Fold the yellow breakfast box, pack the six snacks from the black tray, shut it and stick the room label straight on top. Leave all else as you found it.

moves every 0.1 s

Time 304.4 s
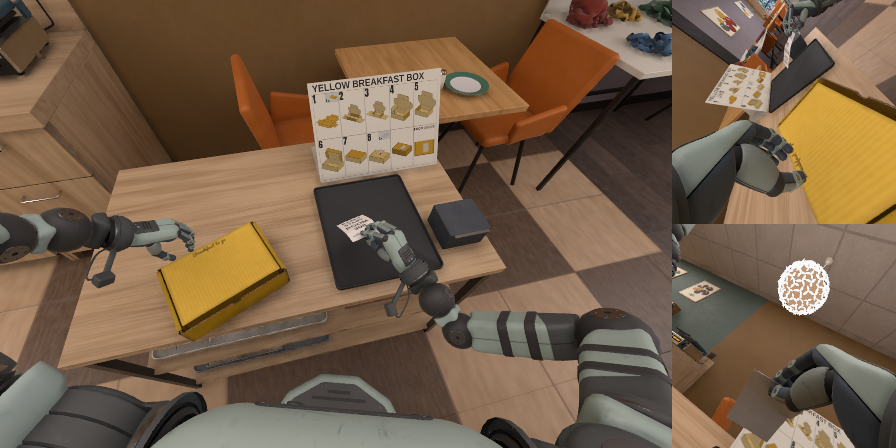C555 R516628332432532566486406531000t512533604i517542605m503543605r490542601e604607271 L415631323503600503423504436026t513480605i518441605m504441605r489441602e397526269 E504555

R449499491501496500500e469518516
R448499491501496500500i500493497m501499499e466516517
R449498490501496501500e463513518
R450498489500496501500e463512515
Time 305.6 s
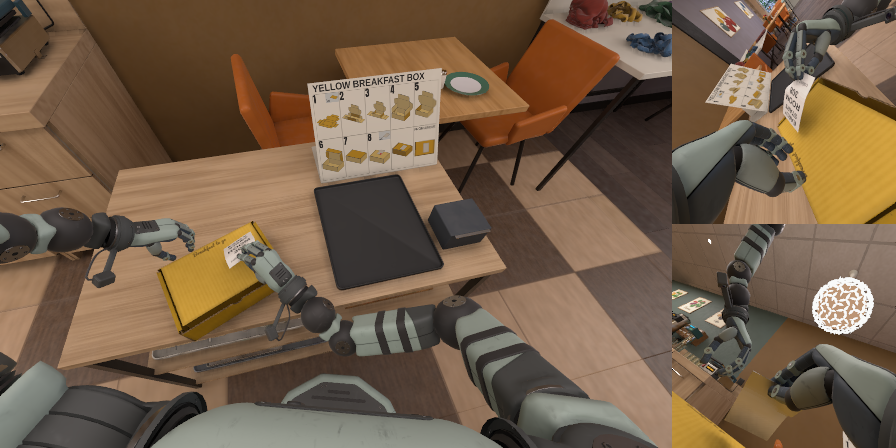C555 R449628318421530554482405526000t513533604i518541605m504544605r490543601e555623282 L416631323503600503423504436026t513480605i518441605m504441605r489441602e397526269 E504555

R473498490
R492499496500499500500
hold
hold
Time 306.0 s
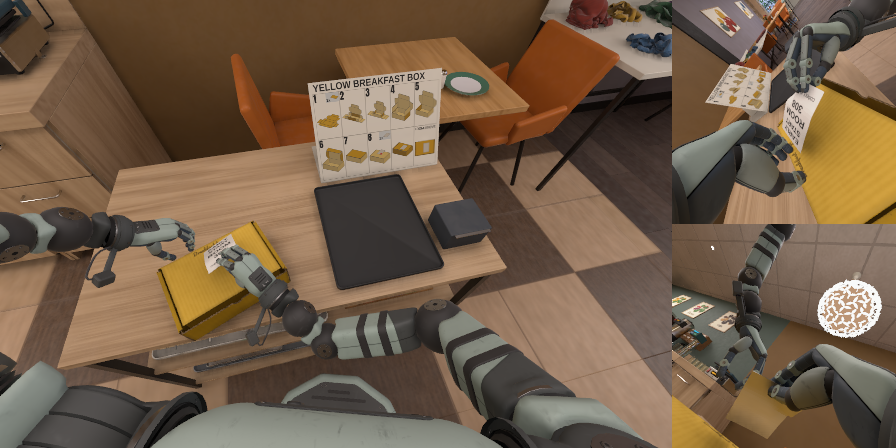C555 R442628315420529553482405525000t513533604i518541605m504544605r490543601e549623281 L416630323503600503423504436026t513480605i518441605m504441605r489441602e398526269 E504555

R501499499
hold
R500501499499501502500
R500505500496503505500
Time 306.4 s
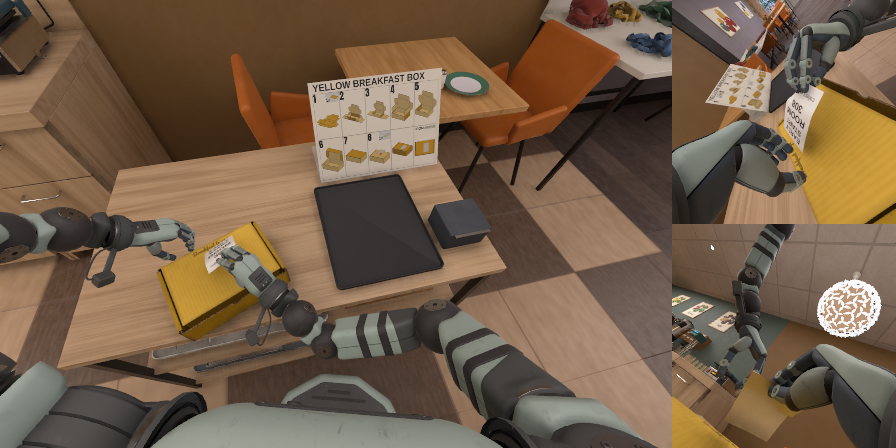C555 R442628315420528553483405526000t513533604i518541605m504544605r490543601e548624280 L416630323503600503423504436026t513480605i518441605m504441605r489441602e397526269 E504555

R500508500495504507500
R499508499495504508500t502507498
R500507499496503507500
R501507499
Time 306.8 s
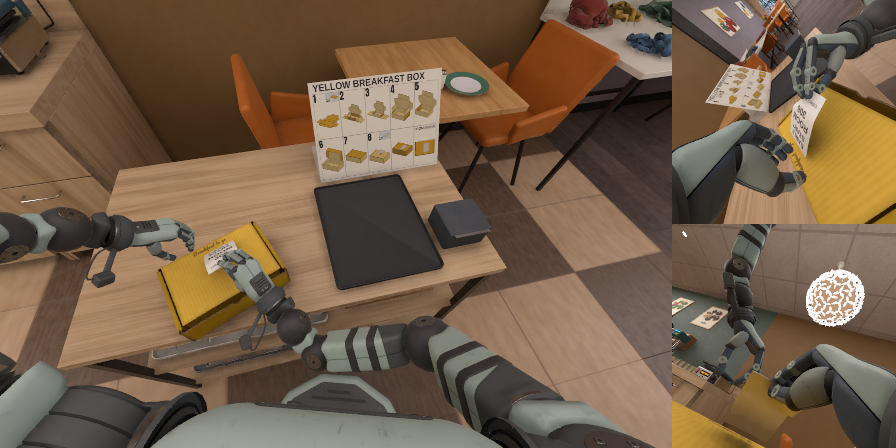C555 R441631316420524555495406533000t513533604i518541605m504544605r490543601e543628274 L416630323503600503423504436026t513480605i518441605m504441605r489441602e397526269 E504555

R501508499 L505500500
R500507498 L513503502500501500500
R500506498499500500500 L517505503
L518505503500501500500
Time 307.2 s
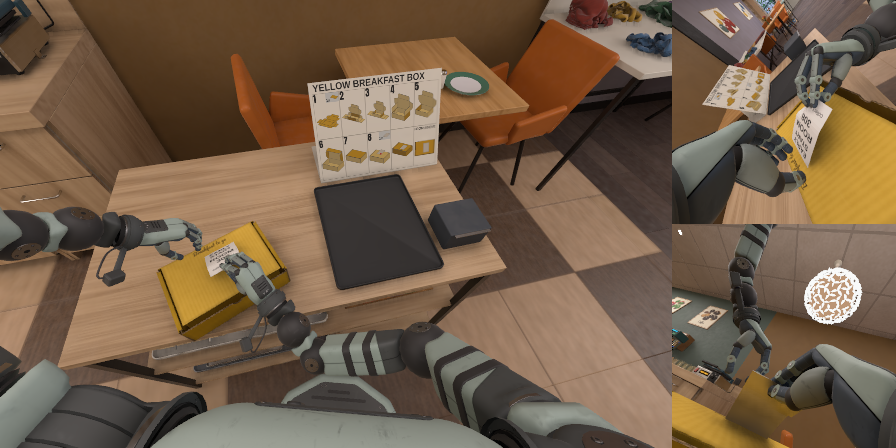C555 R441635316420524555495406534000t513533604i518541605m504544605r490543601e542629272 L420632324503600502422504437026t513480605i518441605m504441605r489441602e398527271 E504555

R501501499499500499500 L519504503
R502504498498500498500 L519505504500501500500
R503507498497500498500 L518505504500501500500
R503508498497500498500 L518505504500501500500
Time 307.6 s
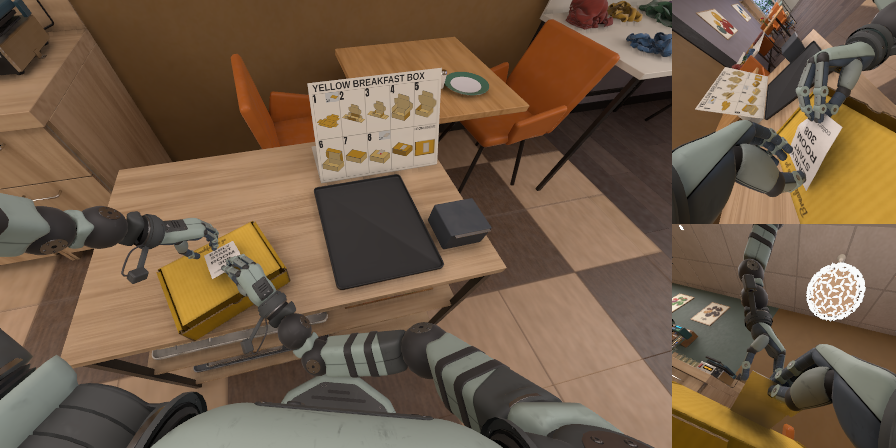C555 R442637315421527554493407537000t513533604i518541605m504544605r490543601e543629272 L428635326503600502421504438026t513480605i518441605m504441605r489441602e400528276 E504555

R502508497497500497500 L515508503
R502508497496500497500 L508513501
R502507497496500497500 L502516499
R502508497496500497500 L500518499
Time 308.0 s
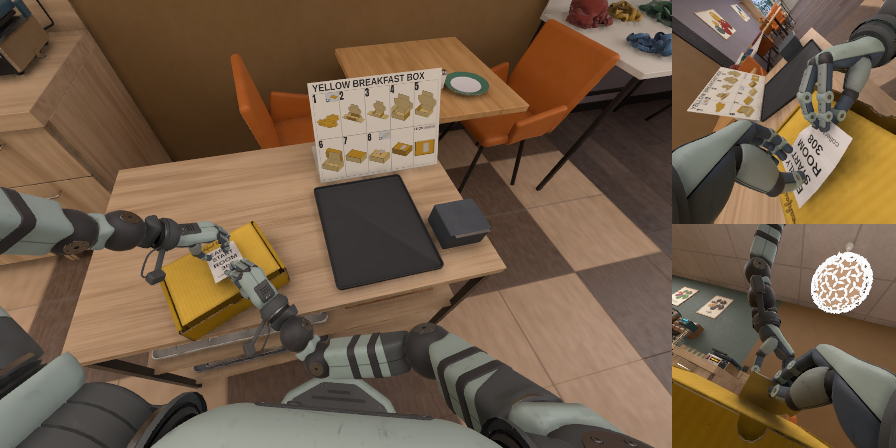C555 R442641314422534553489410542000t513533604i518541605m504544605r490543601e544630272 L431640327503600502421503439026t513480605i518441605m504441605r489441602e400532280 E504555

R502506498 L500517499
L501514499
R501500499499500500500 L501510499
hold
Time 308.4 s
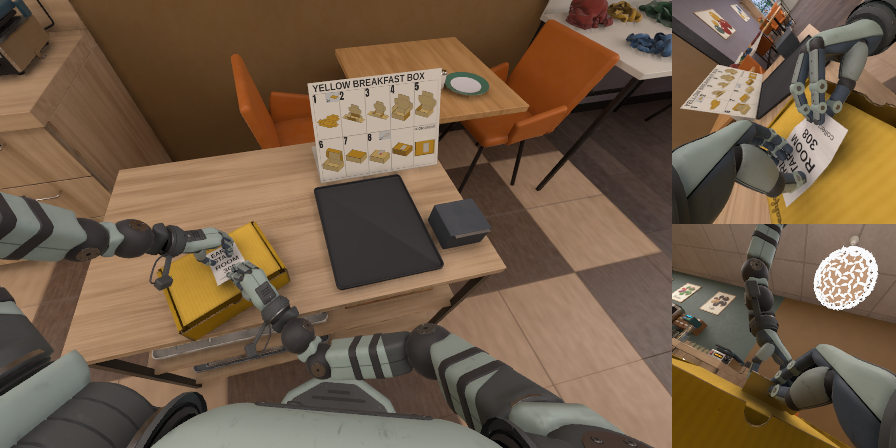C555 R443643314422536552488411544000t513533604i518541605m504544605r490543602e545630272 L431646327503600502421504439027t513481605i518441605m504441605r489441602e400537283 E504555

R501499499500500500500
Rt503509497i499494498
Rt503507497i499495498
hold
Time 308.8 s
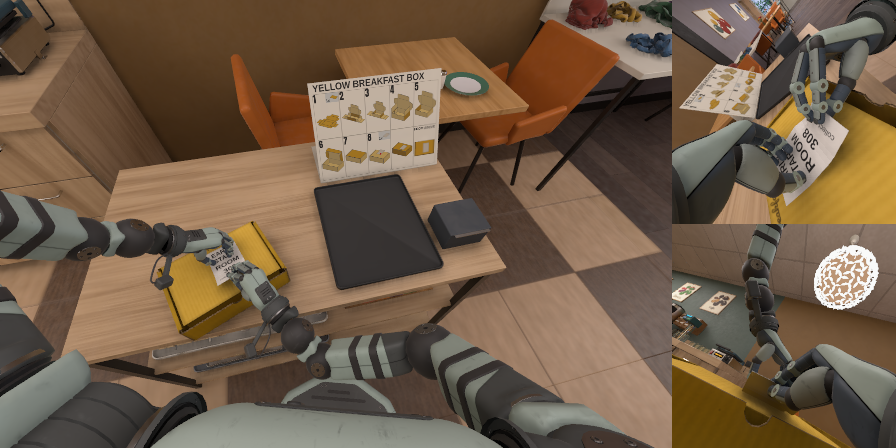C555 R442643314423536552488411544000t513533604i518541605m504544605r490543602e545630272 L431646327503600502421503439026t513480604i518441605m504441605r489441602e400537284 E504555

hold
Ri500497499
Rt502506498i500498499m500500499
Rt501502500i500499500m499500500
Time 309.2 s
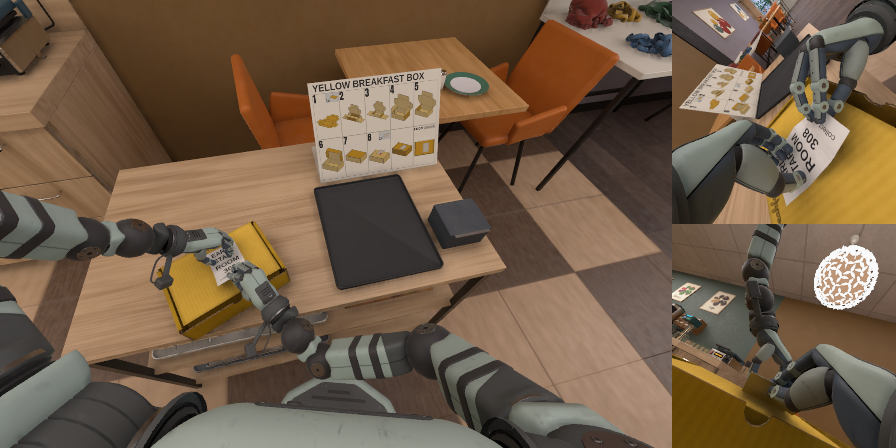C555 R442643315423536552488411544000t513532604i518540605m504543605r490543602e545630272 L431646327503600502421503439026t513480604i518441605m504441605r489441602e400537284 E504555

Rt500499500i499500500m500501500
Ri500501500r500501500
Rt500499499i500501500m501501500r500502500 Lt499500500
Rt500499500i500502501m500502500
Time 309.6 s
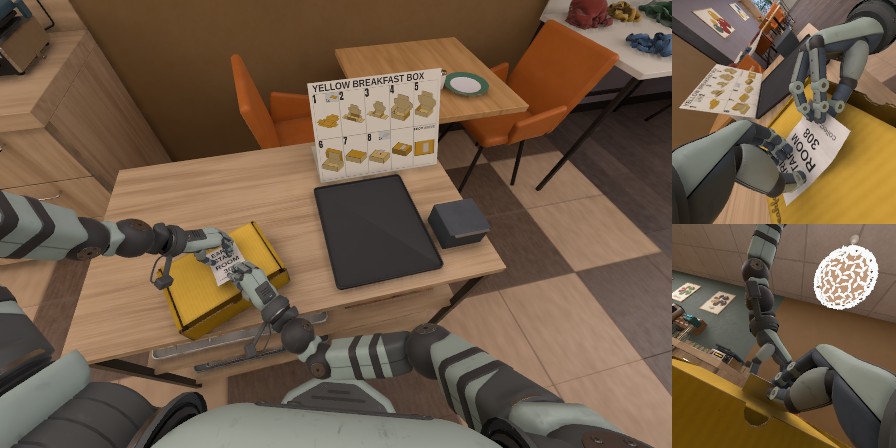C555 R442643314423536552488411544000t513529604i517540605m504544605r490544601e545630272 L431646327503600502421503439026t513480604i518441605m504441605r489441602e400537284 E504555

Rt500498500i500505501m500504500r500504500
Rt500494500i500514502m500508500r500508500
Rt500491500i500516502m500508501r500509501
Rt500491500i500511500
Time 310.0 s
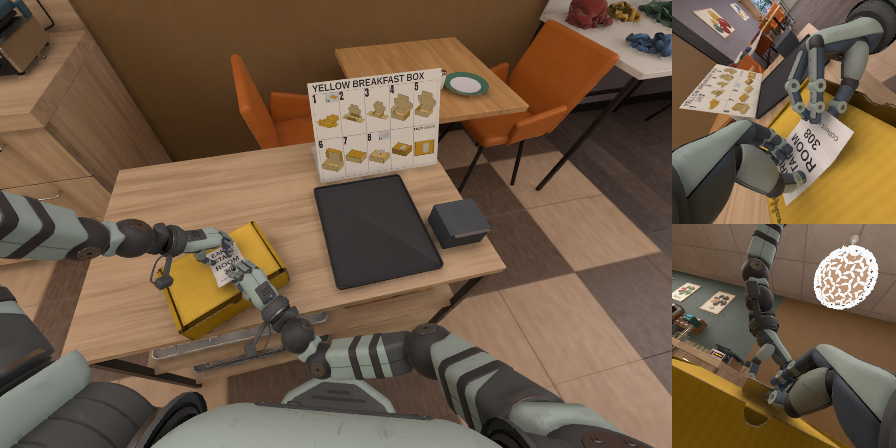C555 R442643314423536552488411544014t512523604i517548607m504552605r490551602e545630272 L431646327503600502421503439026t513480604i518441605m504441605r489441602e400537283 E504555

Ri501507498m500503500
Ri501503498
hold
Rt502500499i500501500
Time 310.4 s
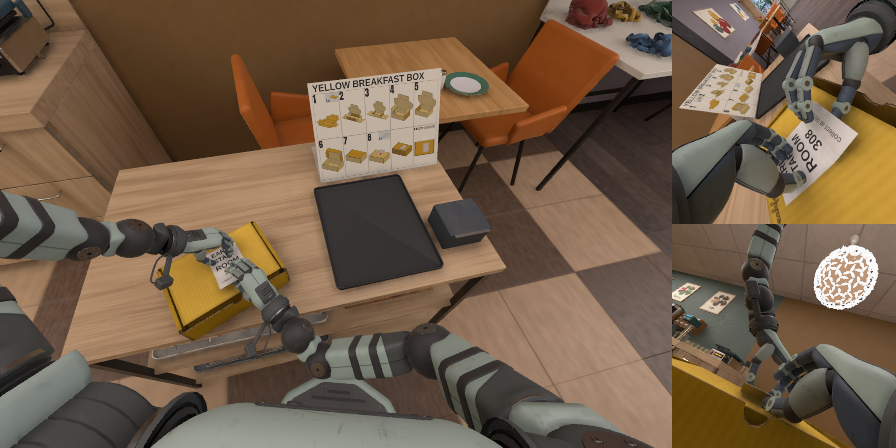C555 R442643315423536552488411544023t512518604i518554606m504554605r490554602e545630272 L431646327503600502421503439026t513480604i518441605m504441605r489441602e400537283 E504555

R501499498
R506498493t502501500
R511497487t502501500
R513497484t502502500e514504495 Lt497501501
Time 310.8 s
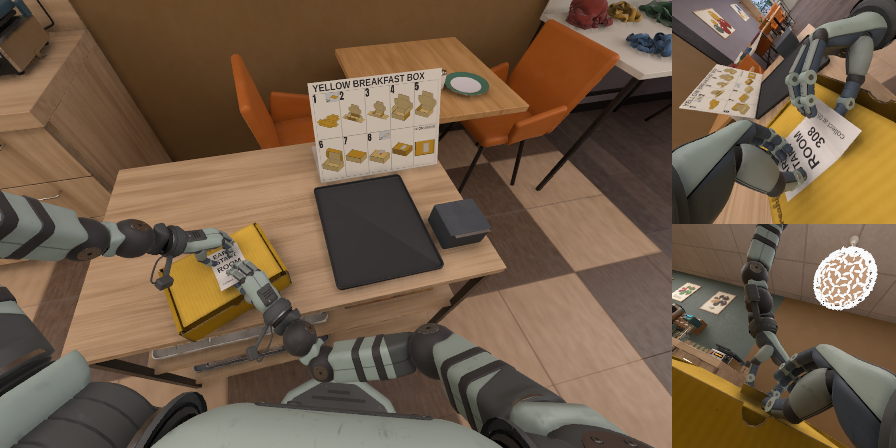C555 R444642312423536552488411544024t512517604i518554605m504554605r490554602e547630272 L432646327503600502421503439024t516478604i518441605m504442605r489441602e400537283 E504555

R513497482t502503500
R516497482t503504500 Lt494503501
R519497486498499498500t503505499 Lt493505501m500499500
R524495500495496494500t502505499 Lt492507501
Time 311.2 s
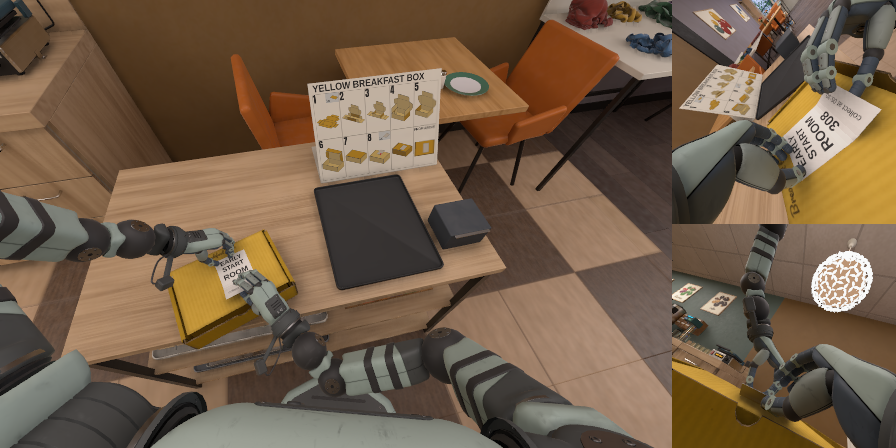C555 R450642307423538551487412545023t513518605i518554605m504555605r490554602e553632271 L432646327503600502421504439021t517475604i518441605m504441605r489441602e400537283 E504555

R529493514493494490500 L498505499t491508501
R530492523493494488500t499501500 Lt491509501
R526493525493494488500t499501500 Lt491510501
R518496525493495490500t499501500
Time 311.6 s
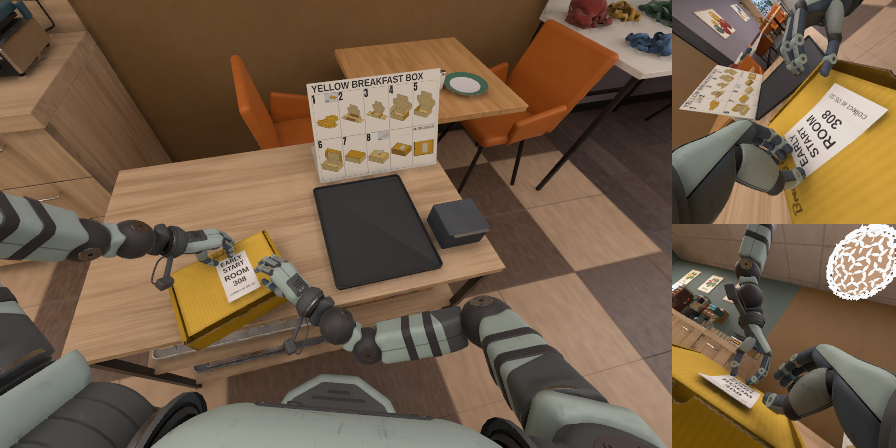C555 R461640315426555540469420552020t513522604i518554605m504555605r490554602e570619284 L431646327503600502421504439023t515477604i518441605m504441605r489441602e399538284 E504555

R508500525495496492500t499502500e515477516 Lt491510501
R497504524497498495500e500488510 Lt490510500
R491509519 Lt490511500
R492512511
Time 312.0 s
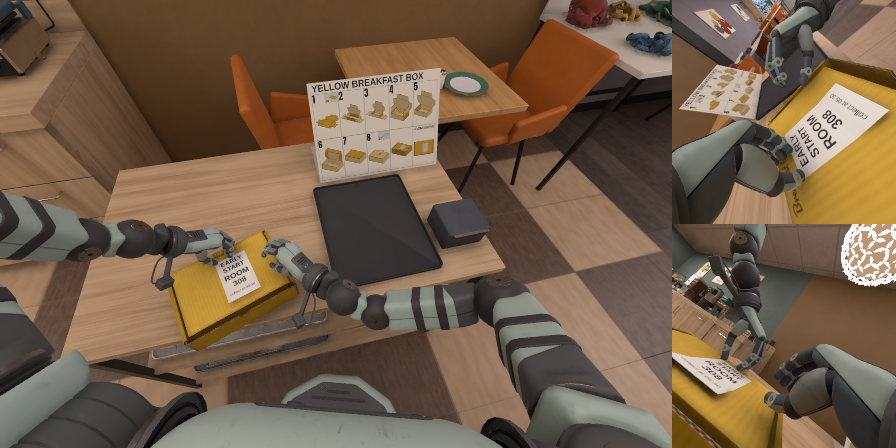C555 R462642324430562534461426555018t513524604i518554605m504555605r490554602e572613288 L431646327503600502421504439025t512479604i518441605m504441605r489441602e399537283 E504555

R496514503 Lt492510500
R499509500 Lt492510501
Lt493510501
Rt500498501
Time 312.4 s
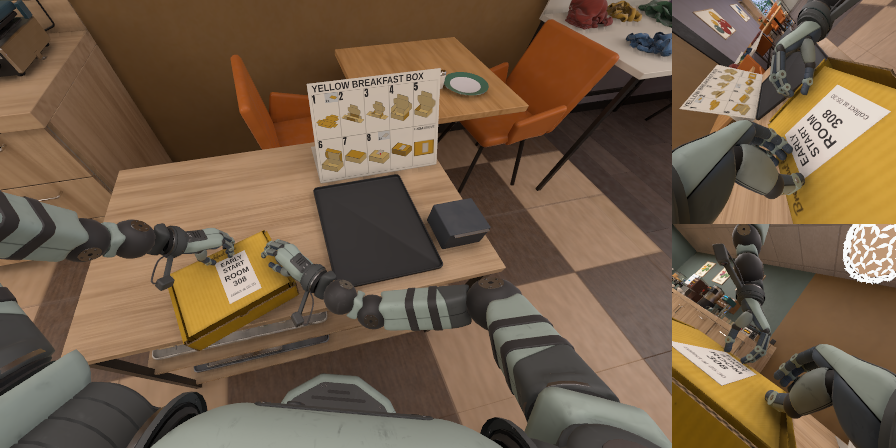C555 R461645325429562534461426554016t513526604i518554605m504555605r490554602e570614288 L431646327503600502421504439027t510481604i518441605m504441605r489441602e399537284 E504555

Lt495509500
Rt500497501 L498505498500501501500t496509500
L505504495500505500500t496508500
Rt499496501 L513503491500508500500t497508501
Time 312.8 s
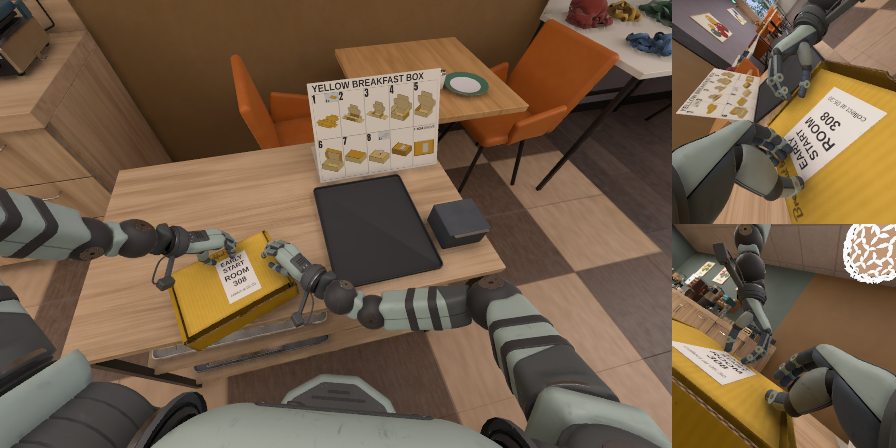C555 R461645325430562534461426555015t513527604i518554605m504555605r490554602e570614288 L433646326503600502418503442031t505484604i518441605m504441605r489441602e400537284 E504555

Rt499495501 L515503486500506500500t500506501
R500501499 L514503480t506502501
Rt499494501 L513503477t510498501
L513502476t512496501
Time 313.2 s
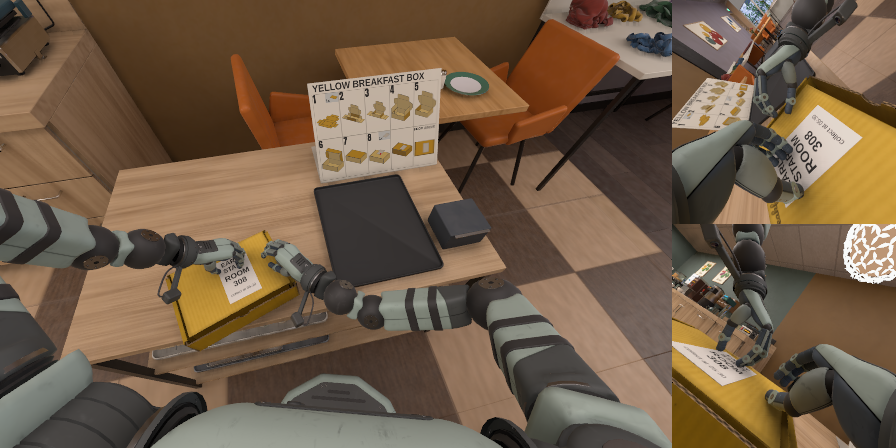C555 R461645325430562534461426555015t513527604i518554605m504555605r490554602e570614287 L439646319502600502416503445035t504488604i518441605m504441605r489441602e402536284 E504555

Rt499493501 L513503476t513494501
L512504477t512494501
Rt499492501 L512504477t512492500
L514504479t512491500
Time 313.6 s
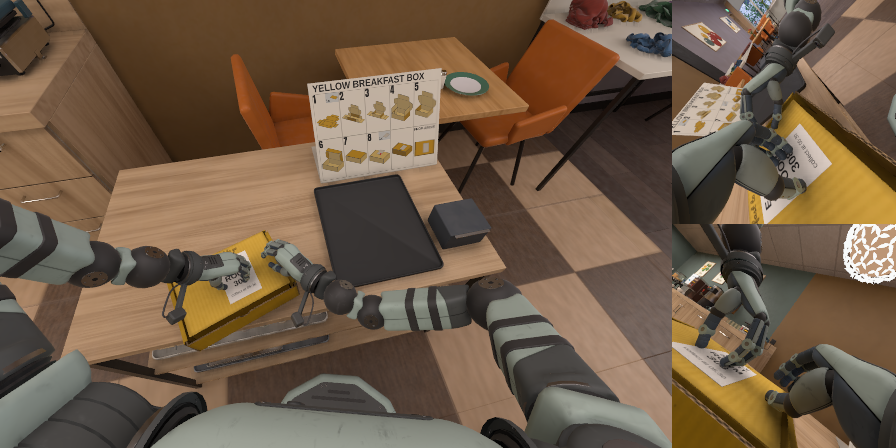C555 R462645325430562534461426554016t513526604i518554605m504555605r490554602e571614288 L444646311502600502416503445033t509487605i518441605m504441605r489441602e401535283 E504555

Rt499492501 L517504491t512490499e499508504
Rt499491502 L518503504t512489499
L508502514t511486498
L495502520t506488498
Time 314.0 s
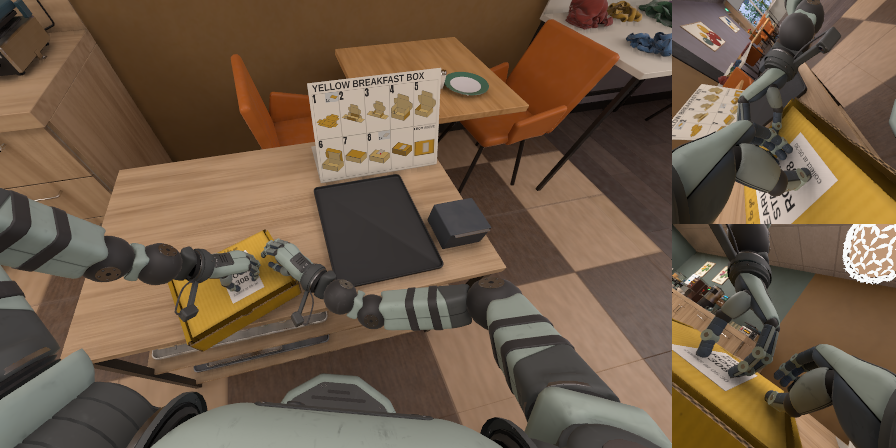C555 R461645325429562534461426554016t513526604i518554605m504555605r490554602e570614288 L448646314502600501416502445026t521479604i518441605m504441605r489441602e403535286 E504555

Rt499491501 L488501523t501490498
Rt499490501 L486500523t496496500
L485500522t496502501
L485500522t493506501
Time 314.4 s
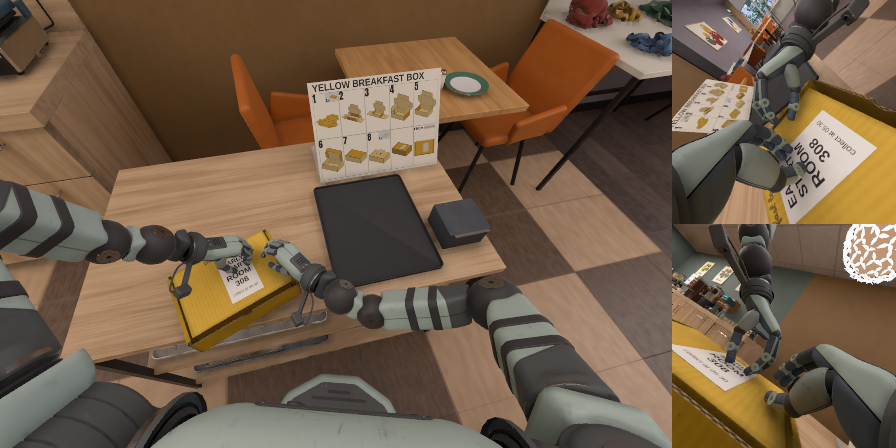C555 R461644325429562534461426554017t513525604i518554605m504555605r490554602e570614288 L442646323503600502416504446020t519474604i518442605m504441605r489441602e403536286 E504555

Rt499490501 L485499522500500500500t494506501
L487496520t495505501
L491480512t495505501
R502499498t499490502 L494463501
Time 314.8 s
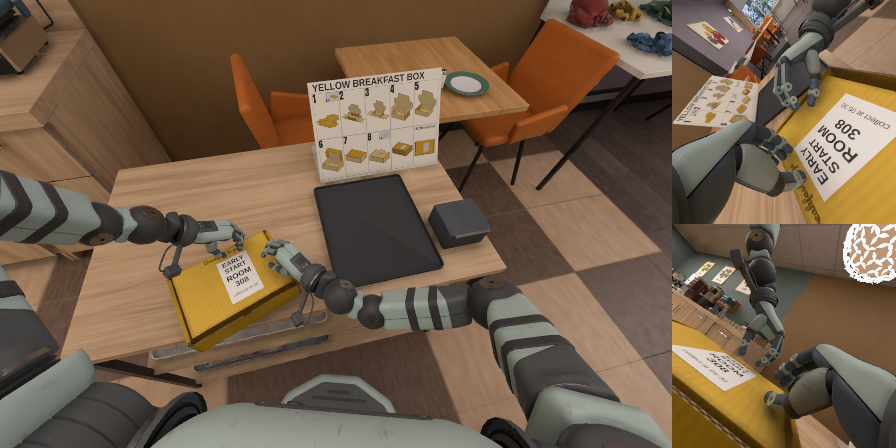C555 R462644325429562534461426555017t513525604i518554605m504555605r490554602e571614287 L437640330503600502416504446026t513480605i518442605m504441605r489441602e404535285 E504555

R506484496 L486464486t499501500
R513468496 L475474476
R523467505t500501500e527479504 L468483472
R533476514t500507499 L464487470
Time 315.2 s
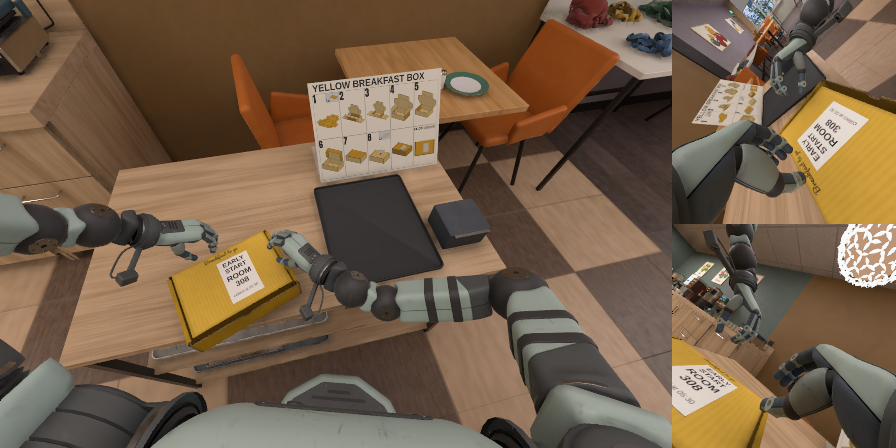C555 R469634326430562534461426555024t512517606i518554605m504555605r490554602e578608289 L426630321503600502416504445027t512481605i518442605m504441605r489441602e401525272 E504555

R538482519t501508499 L464489469e499488481
R539484520 L465488470e509487493
R540485521 L464487470e513489501
R537486520 L464487470e510493505
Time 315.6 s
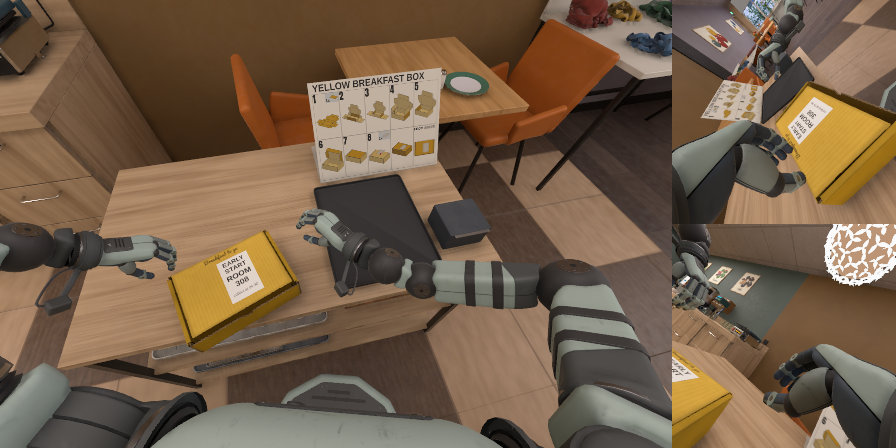C555 R486627335430562534461426555018t513524605i518554605m504555605r490554602e592598288 L410624307503600502416504445027t512481605i518442605m504441605r489441602e402519267 E504555

R522491512 L465488469e507498507
L468490471e503502508
L481494482e501503506
L494498493
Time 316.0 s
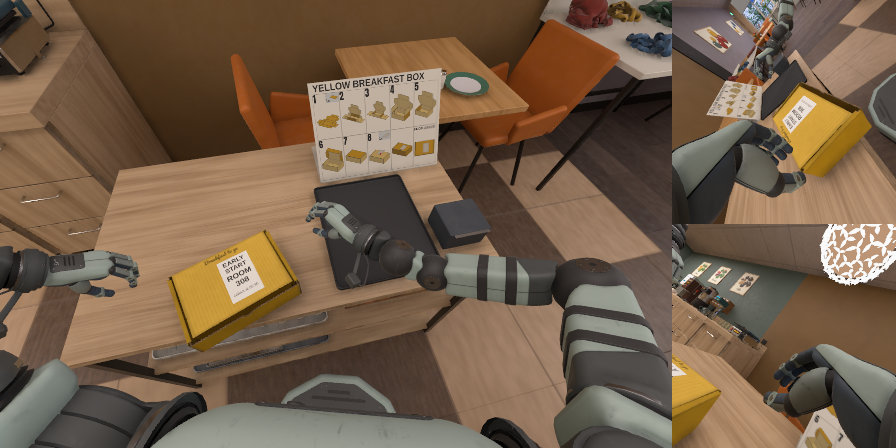C555 R489625338430562534461426554018t513524605i518554605m504555605r490554602e596595287 L399621298503600502416504446027t512481605i518442605m504441605r489441602e405519269 E504555

R502500499
hold
hold
R500499499
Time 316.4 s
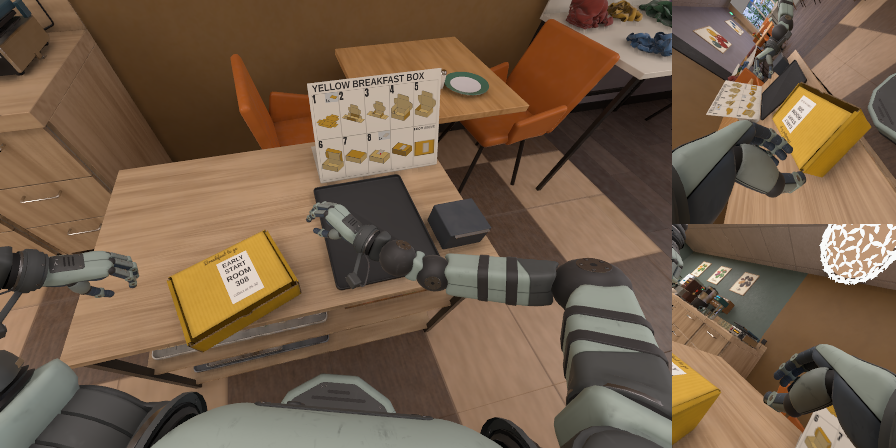C555 R489626337430562534461426555018t513524605i518554605m504555605r490554602e596595287 L399621298503600502416503446027t512481605i518442605m504441605r489441602e404519269 E504555

hold
hold
hold
R491503481502496498500
R480507463503491496500
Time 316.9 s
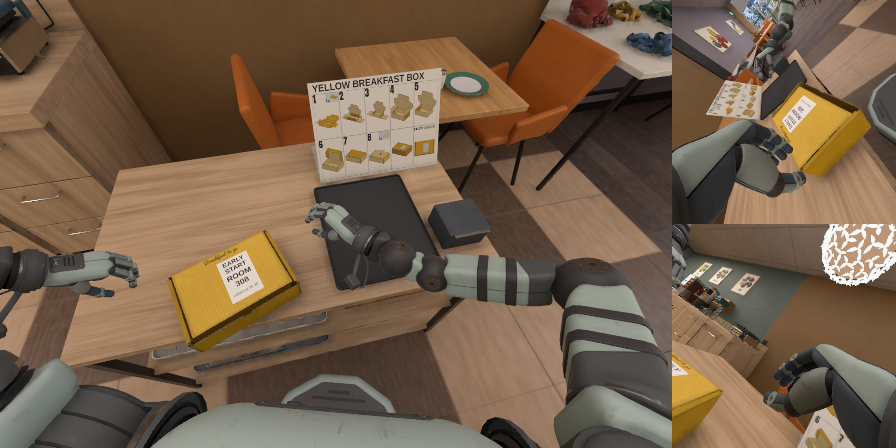C555 R487626335430563533459426553018t513524605i518554605m504555605r490554602e596595287 L399621298503600502416503445027t512481605i518442605m504441605r489441602e404519269 E504555

R475508456503490495500 L501499499
R475507456504490494500e489508504
R477508456504490494500e488509503
R477508457503490495500e486508504
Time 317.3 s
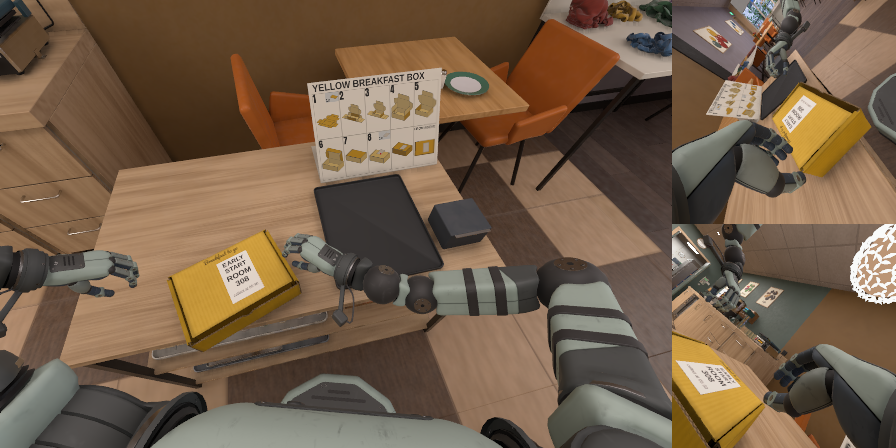C555 R477630316431567526445427541018t513524605i518554605m504555605r490554602e591598288 L399621298503600502416503445027t512481605i518442605m504441605r489441602e405519269 E504555

R476508457503490495500e482508506
R476508457503490494500e480508507
R476508457503490494500
R476509456503490494500
